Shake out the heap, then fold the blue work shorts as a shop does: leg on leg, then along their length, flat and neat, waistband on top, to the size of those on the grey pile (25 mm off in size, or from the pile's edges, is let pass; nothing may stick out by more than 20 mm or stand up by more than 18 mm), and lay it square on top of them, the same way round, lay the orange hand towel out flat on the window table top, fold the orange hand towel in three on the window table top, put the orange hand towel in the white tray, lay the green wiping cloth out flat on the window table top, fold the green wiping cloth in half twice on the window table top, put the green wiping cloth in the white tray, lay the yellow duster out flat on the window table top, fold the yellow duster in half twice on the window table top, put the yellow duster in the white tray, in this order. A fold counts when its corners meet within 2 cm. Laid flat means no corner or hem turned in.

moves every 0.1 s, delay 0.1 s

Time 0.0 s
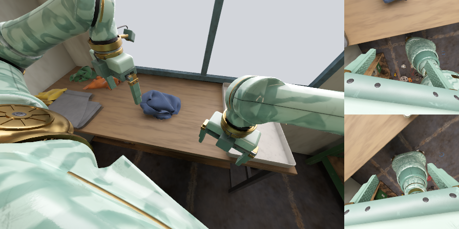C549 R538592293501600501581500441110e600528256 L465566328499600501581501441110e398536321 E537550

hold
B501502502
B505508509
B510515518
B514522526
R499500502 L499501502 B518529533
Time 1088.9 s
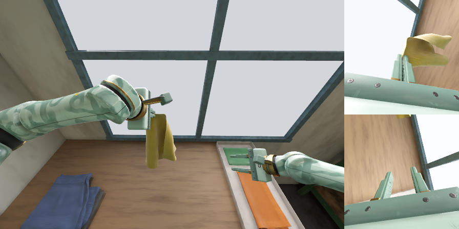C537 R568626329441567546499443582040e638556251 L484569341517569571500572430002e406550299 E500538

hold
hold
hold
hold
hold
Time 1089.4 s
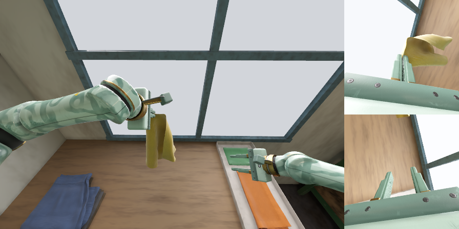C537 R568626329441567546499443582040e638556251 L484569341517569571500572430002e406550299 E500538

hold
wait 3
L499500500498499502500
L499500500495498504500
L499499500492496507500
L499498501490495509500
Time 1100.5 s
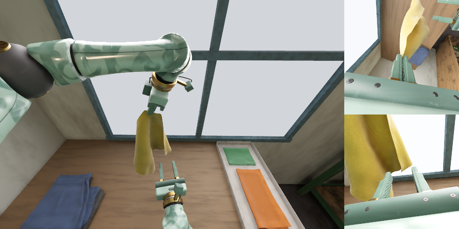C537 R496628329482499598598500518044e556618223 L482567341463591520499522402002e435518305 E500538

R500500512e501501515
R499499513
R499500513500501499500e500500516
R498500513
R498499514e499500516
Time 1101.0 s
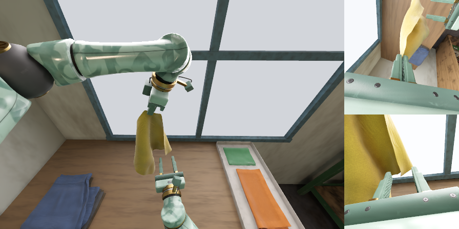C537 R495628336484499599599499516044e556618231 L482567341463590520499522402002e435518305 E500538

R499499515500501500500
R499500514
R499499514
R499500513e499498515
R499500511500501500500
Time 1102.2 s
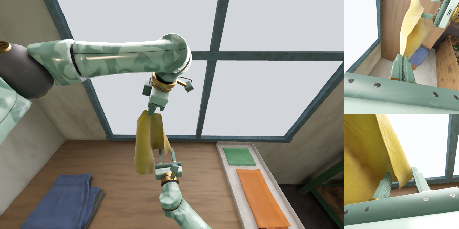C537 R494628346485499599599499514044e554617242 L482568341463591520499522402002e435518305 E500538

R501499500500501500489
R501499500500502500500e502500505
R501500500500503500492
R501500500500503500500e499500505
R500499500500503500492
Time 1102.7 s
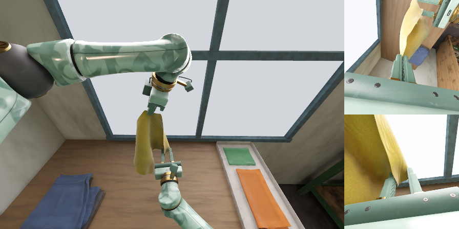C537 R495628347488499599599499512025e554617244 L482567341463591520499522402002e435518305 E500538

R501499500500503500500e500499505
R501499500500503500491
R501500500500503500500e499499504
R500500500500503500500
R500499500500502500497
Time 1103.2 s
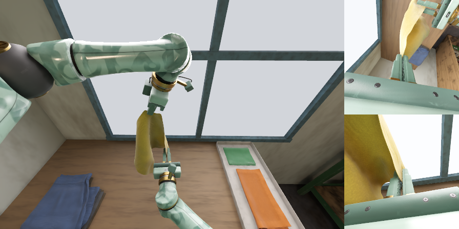C537 R495628347494499600600499506006e553617246 L482567341463591520499522402002e435518305 E500538

hold
R500500499500501500506
hold
hold
R500499500500500500497
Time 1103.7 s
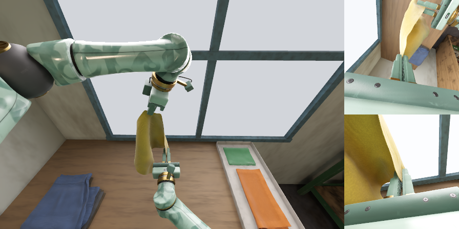C537 R495628347496499600600499504006e552617246 L482567341463591520499522402002e435518305 E500538

hold
R500499500500500500506
hold
hold
R500500499500500500497
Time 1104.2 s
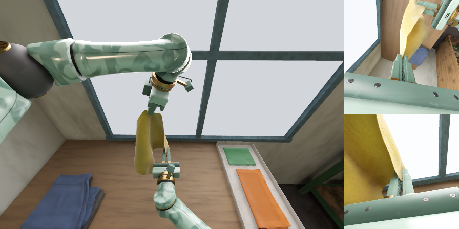C537 R495627347496499600600499504006e552617246 L482567341463591520499522402002e435518305 E500538

hold
R500500500500500500505
R500500500500500500506
hold
R500499499500500500497
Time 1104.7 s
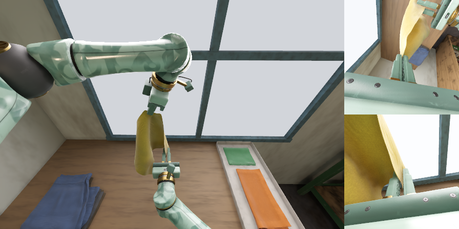C537 R495628347496499600600499504006e552617246 L482567341463591520499522402002e435518305 E500538

hold
R500500500500500500505
hold
R500499500500500500495
hold
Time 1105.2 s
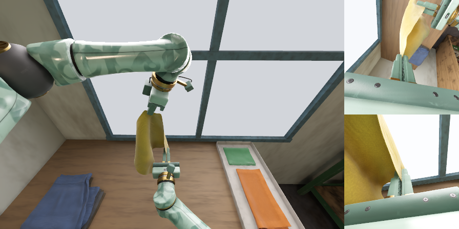C537 R495628347496499600600499504004e552617246 L482567341463591520499522402002e435518305 E500538

hold
hold
hold
hold
hold
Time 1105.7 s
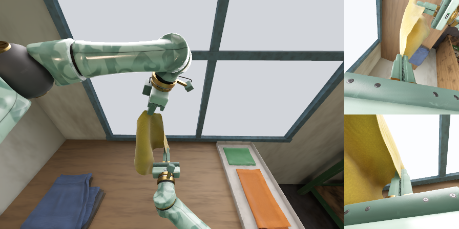C537 R495627347496499600600499504002e552617246 L482567341463591520499522402002e435518305 E500538

hold
hold
R503500500499499497500 L499502500501500500500
R506499501497498493500 L497505502502500499500e495509502
R509497503496497489500e514501502 L495509503503500499500
R511495504495497486500 L494511504504500499500
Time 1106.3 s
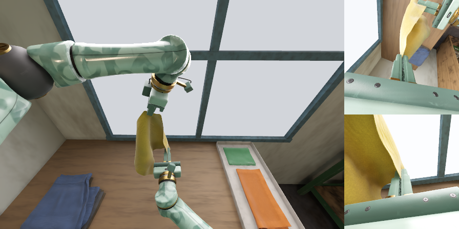C537 R496627347495501600600494505002e554617246 L481568341463590522499523403002e434519306 E500538

R512494504494496485500 L494512505505500499500
R513494504494496485500 L494512505505501498500
R514494504494497484500 L493511506505501498500
R514495505494497484500 L493512506505500499500
R514494505494496484500 L492512506505500499500
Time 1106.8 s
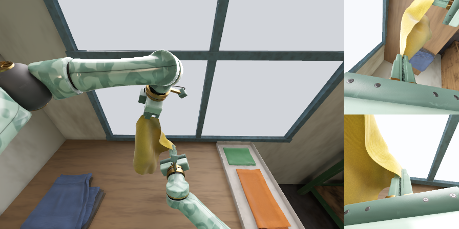C537 R503625349490513599594469514002e562617247 L478575344466589530499531405002e428527307 E500538

R514494504494496484500 L492510506505501499500
R513495502493496484500 L492510505505501499500
R513495502494496484500 L492510504505500498500e488517499
R513495503494496485500 L493510503505500498500
R513494504493496485500e513495515 L494510504504501499500
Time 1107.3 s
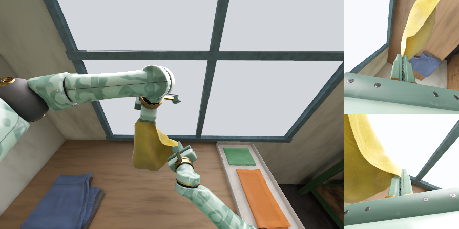C537 R510622351489528595579445525002e570616252 L474581348468587538500540408002e422535306 E500538

R512492504492495486500 L496510505504501499500
R510489504491494487500 L497510506504501499500
R509488503490493488500 L497511505503501498500
R509488502490492488500 L496511505503501498500
R509488503490492488500 L496510505503501498500
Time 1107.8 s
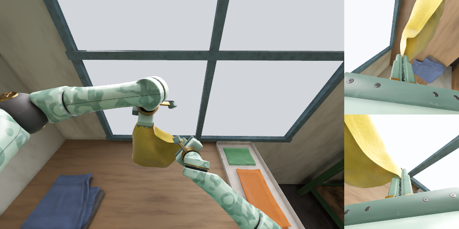C537 R517618353488544589560432542002e575613260 L471587350471585544499546411002e419542305 E500538

R510488504490493488500 L497510505503501498500
R510487504490493488500 L498510505504501499500
R509487504490492488500 L497510505504501499500
R508488504490492488500 L497511505503501498500
R508488503491493488500 L498511506503501498500
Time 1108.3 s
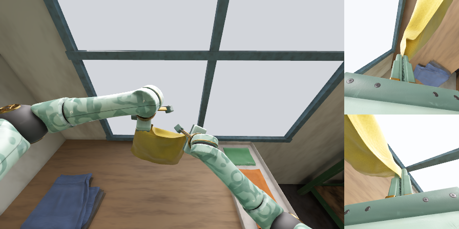C537 R522611355488562578536430561002e576608270 L470593353474583550499551414002e416549304 E500538

R508488503491493488500 L498510506503501499500
R509487504490493488500 L497509506503501499500
R509487504490492488500 L497510506504501498500
R509487503491492488500 L498510505504501498500
R508489503492494490500 L498508503
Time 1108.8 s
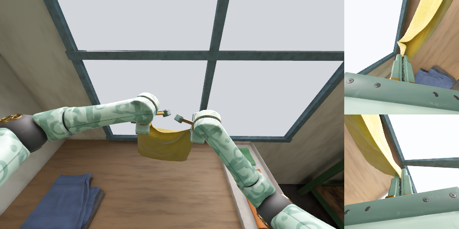C537 R526604357493576564511437577002e572602280 L468598357477581555500556417002e413554302 E500538

R506492501494496493500 L499505502502501499500
R504495500
L500500500
R500499500500500499500
R500500500
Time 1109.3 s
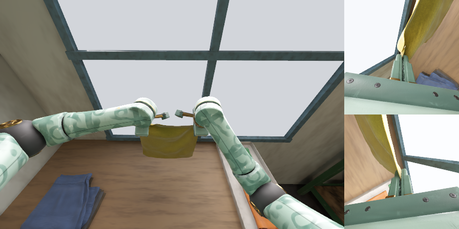C537 R529601358498582557499443582002e569598284 L468601358479579557499559419002e412557301 E500538

hold
hold
hold
hold
hold
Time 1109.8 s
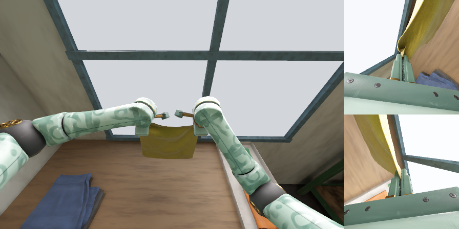C537 R529601358499582557499443582002e569598285 L468601358479579557499558419002e412557301 E500538

hold
hold
R501500499
hold
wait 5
R500498503 L500498502500501498500
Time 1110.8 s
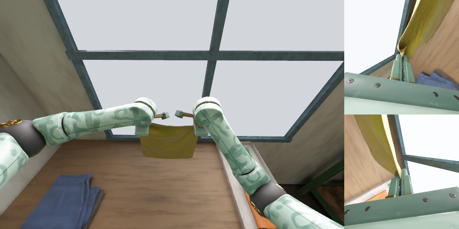C537 R530601358499582557499443582002e569598284 L468601358479579557499558419002e412557301 E500538

R500496507 L500496506500503495500
R500493511 L499494512500505493500
R501491514 L499491517500507491500
R501489516 L499490517500507489500
R501488516 L498490517500507489500
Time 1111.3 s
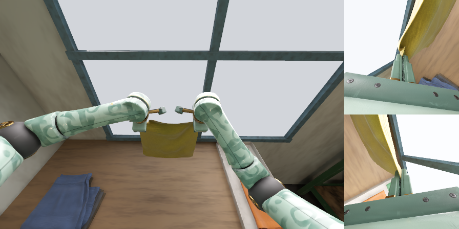C537 R530598363499582557499443582002e568595288 L468599363491581558500558419002e409557299 E500538

R501488516 L497490516500508489500
R500489517 L497489515500508489500
R500490517 L496488515501507489500
R500490515 L497489515501507490500
R500492512 L498492512500506492500
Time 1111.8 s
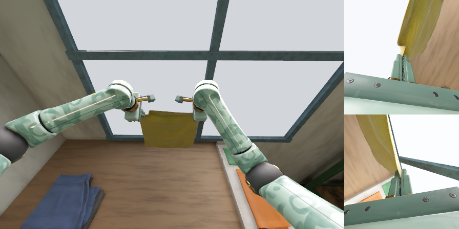C537 R530593372499582557499443582002e567588294 L466593372515581557500558418002e403557296 E500538

R500493508 L499494509500504494500
R500496504
L500498501
hold
R501500499
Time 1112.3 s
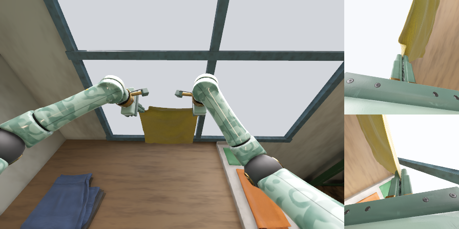C537 R529590376498582557499443582002e566584297 L466591376525579556500558419002e401558295 E500538

hold
hold
hold
hold
hold
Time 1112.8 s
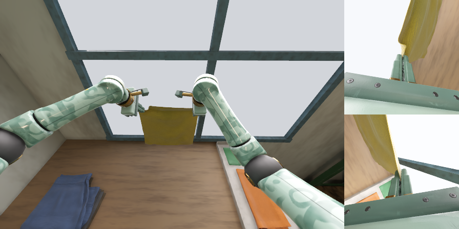C537 R530590376498582557499443582002e566584297 L466591376525579556500558419002e402558295 E500538

hold
hold
hold
R500501499e502502501 L500502500e501506500
R500506499e501507501 L499507501e501512500
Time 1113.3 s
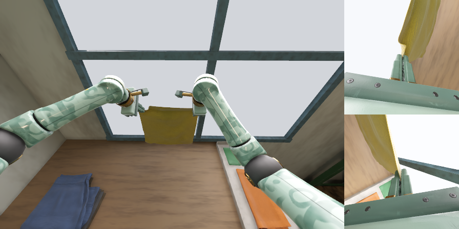C537 R530590376498582557499443582002e566584297 L466591376525579556500558419002e401558295 E500538

R500514499e500515501 L499514501e500518500
R499520500e499521501 L500519500e499522500
R500525500e500525500 L500525499e499526500
R500526500e500525499 L500527500e499527500
R500524499e500524500 L500524500e499525500
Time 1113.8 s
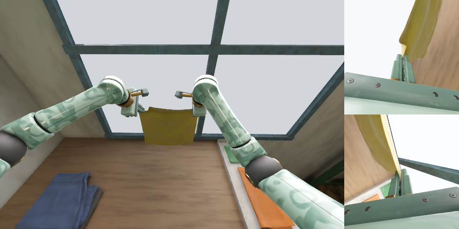C537 R529591375498582557499443582002e566585296 L466591376525579556501558419002e402560294 E500538

R500521499e500522501 L500521500e499523501
R501518499e499521502 L500518499e498521501
R501519500e499521502 L500519499e498521501
R500520500e499522502 L500520500e498522501
R500521500e499523502 L500521500e499523502
